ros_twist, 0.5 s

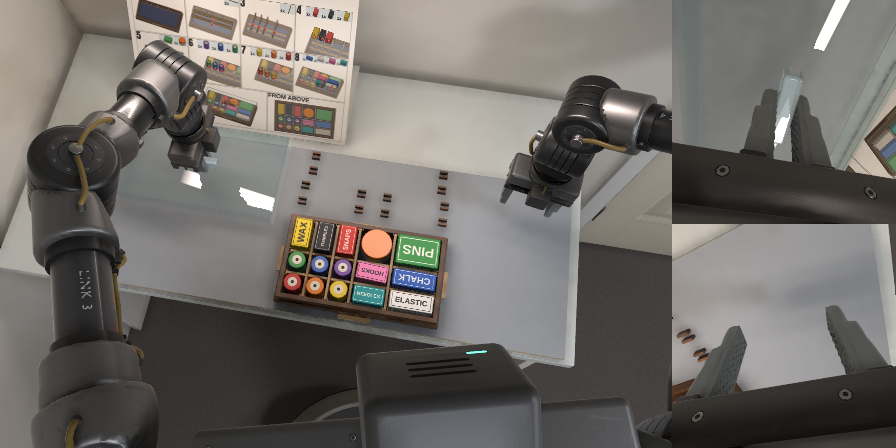R 503 -301 92, 0 0 -100, -41 -91 0, 69. L 642 276 74, 0 0 -100, 97 -26 0, 14. Base. Camera 103 57 1113, 35 -2 -93, -8 -100 -1

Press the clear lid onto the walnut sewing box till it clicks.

right_twist: {linear: {x: 0.000, y: 0.000, z: 0.000}, angular: {x: 0.00, y: 0.00, z: 0.00}}
right_gripper: {position: 0.070}
left_twist: {linear: {x: -0.010, y: -0.010, z: 0.078}, angular: {x: 0.00, y: 0.00, z: 0.00}}
left_gripper: {position: 0.000}
cmd_vel: {linear: {x: 0.000, y: 0.000}, angular: {z: 0.000}}
